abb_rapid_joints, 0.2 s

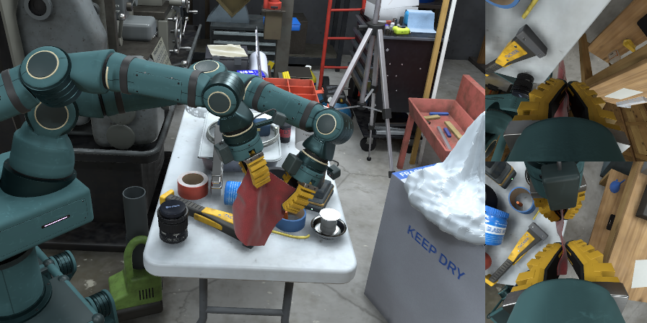R joints -73 85 -63 46 -127 -63 143, 519 395 234, 28 25 -92, 91 -36 18, 0. L joints 62 65 74 61 -52 98 -114, 553 459 156, -14 -48 -87, 93 -36 5, 0. Torso joints 16. Camera 1095 -239 772, -60 62 -51, 70 72 4
T_ROB_R: MoveAbsJ [-72.7,85.3,-63.0,46.1,-126.6,-63.0,142.8], vmax, fine, tool0;
T_ROB_R: g_MoveTo 0.1;
T_ROB_L: MoveAbsJ [62.1,64.7,73.9,61.3,-52.3,97.8,-114.4], vmax, fine, tool0;
T_ROB_L: g_MoveTo 0.1;
Set_torso [15.6];

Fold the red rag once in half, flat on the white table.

T_ROB_R: MoveAbsJ [-72.9,85.5,-62.6,48.9,-124.5,-59.0,144.1], vmax, fine, tool0;
T_ROB_R: g_MoveTo 0.0;
T_ROB_L: MoveAbsJ [59.9,63.2,72.2,61.6,-57.6,94.1,-117.6], vmax, fine, tool0;
T_ROB_L: g_MoveTo 0.0;
